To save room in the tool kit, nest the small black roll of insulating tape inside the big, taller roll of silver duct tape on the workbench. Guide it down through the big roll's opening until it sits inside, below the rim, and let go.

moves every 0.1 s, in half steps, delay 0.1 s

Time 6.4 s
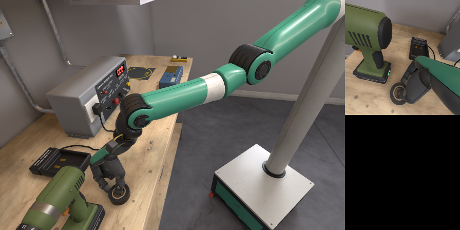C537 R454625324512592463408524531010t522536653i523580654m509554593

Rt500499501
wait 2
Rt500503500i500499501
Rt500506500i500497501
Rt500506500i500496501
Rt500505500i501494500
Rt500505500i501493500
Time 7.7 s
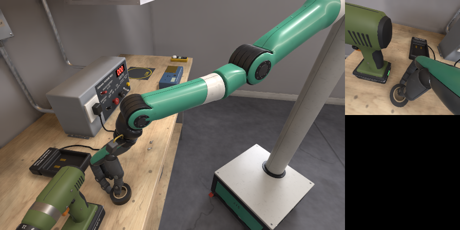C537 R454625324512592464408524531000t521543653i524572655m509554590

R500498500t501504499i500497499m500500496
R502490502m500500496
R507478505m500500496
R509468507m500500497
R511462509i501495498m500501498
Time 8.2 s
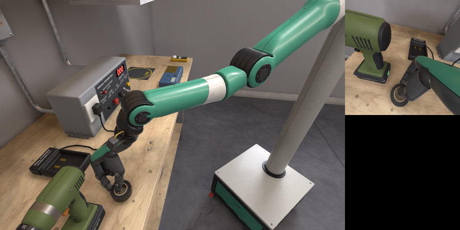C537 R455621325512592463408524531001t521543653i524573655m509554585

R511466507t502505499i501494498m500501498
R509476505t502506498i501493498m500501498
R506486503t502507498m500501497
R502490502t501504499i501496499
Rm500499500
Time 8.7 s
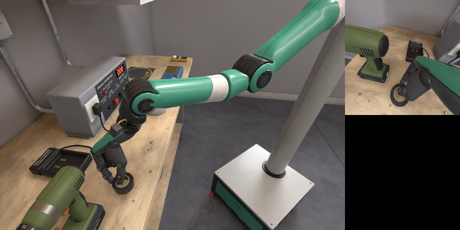C537 R457615326512592463408524531001t522543653i524573655m509556581

hold
Rm500499502
Ri500496499
R500498502
R501494512500500502500
R504488524500500504500
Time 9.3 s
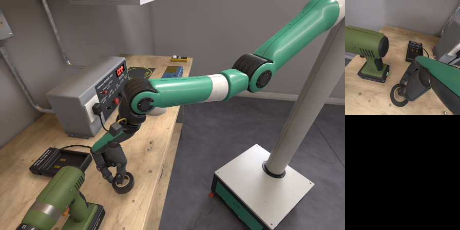C537 R457614327511592464408523531001t521543653i524573655m509555583

R508480539503500506500
R510476553505498508500i501495498m500500501
R511472571505496510500t502505499i501494498m500501500
R513470587505496512500t502506499i501493498m500500499
R516472595507498511500t502507498i501493498m500501497
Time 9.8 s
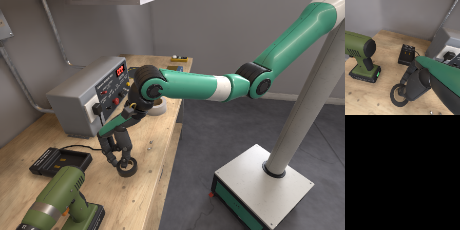C537 R460608341504594467406515530001t522543653i524573655m509555583

R516476599507498511500t501508498i501492498m500500497
R516482601507496511500t501509497i501491497m500501497
R517486603507496511500t501508498
R517490603507496513500
R517494603507496513500m500500499
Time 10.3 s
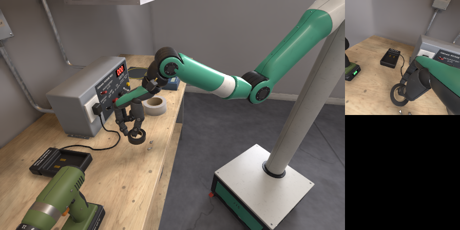C537 R464602369493596473404501528000t522543653i524572655m509556579

R517496603507498513500
R517498603507498513500
R517502603507496511500
R514502601507496511500
R514502601507498513500
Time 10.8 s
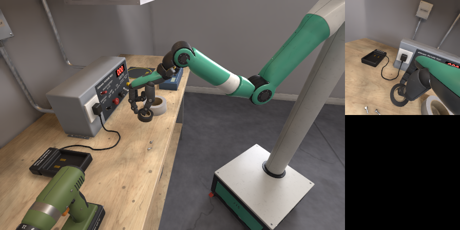C537 R469602398481596479404487525001t522543653i524572655m509556579

R519502603507498513500
R519504603505498514500
R516504601505498514500
R513504591505498512500
R512504581505498508500
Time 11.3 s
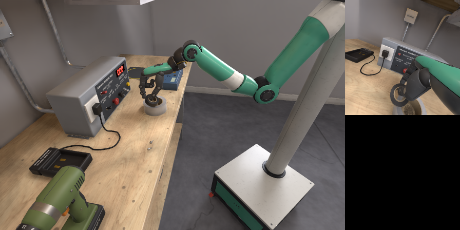C537 R474602429468593484406472521000t522543653i524572655m509556579

R511504565
R507502550502500502500
R503502532
R502502518t502507498i501493498
R501500510t502506498i501494498
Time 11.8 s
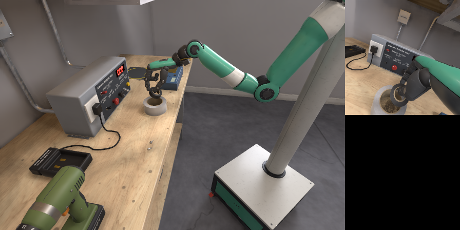C537 R475603441467593485407470520000t522543653i524572655m509556579

R501500506t501503499i500496499m500500501
Rm500499503
Rm500499504
hold
hold
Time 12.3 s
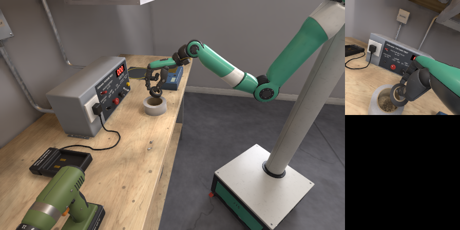C537 R475603442467593485407470520001t522543653i524573655m509555582

R495500490
R492502479
R489508473
R491514475
R498526484
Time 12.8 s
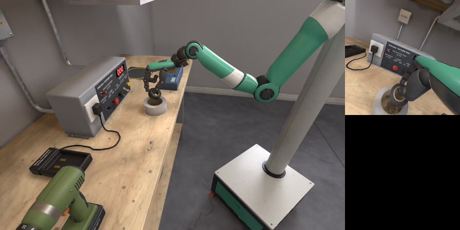C537 R473605437467593485407470520001t522543653i524573655m509555583

R505534493
R506534497
R508532497
R506528499
R504524500
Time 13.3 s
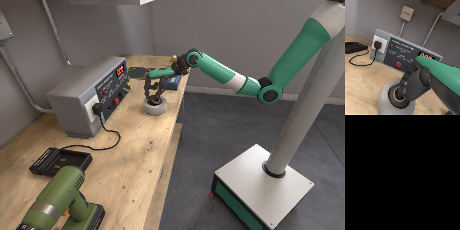C537 R475614436467593485407470520001t522543653i524573655m509555583

R504522500
R504518500
R502514500
R500510500
R500506500
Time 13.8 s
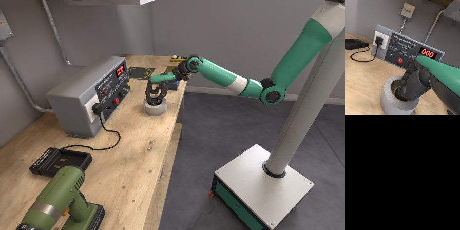C537 R475619436467593485407470520001t522543653i524573655m509555583

R500504500
hold
hold
hold
Rt500502500i500498500
Rt500501500i500499500
